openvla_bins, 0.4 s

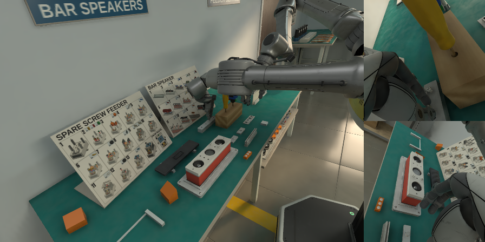R 313 -96 830, 11 87 49, -87 32 -38, 70, tips 11 7 134, 26 94 135, 7 94 135, -11 44 72. L 153 -28 1067, 11 87 48, -46 48 -75, 0, tips 17 -40 134, 18 -61 135, 7 -48 75, -11 -45 66. Base. Camera 565, -11 -87 -49

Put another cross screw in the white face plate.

128 128 128 128 128 128 174 128 128 128 128 128 128 128 128 128 128 128 128 128 123 126 128 128 128 1 128 128 128 128 128 128 128 128 128 128 128 128 128 128 128
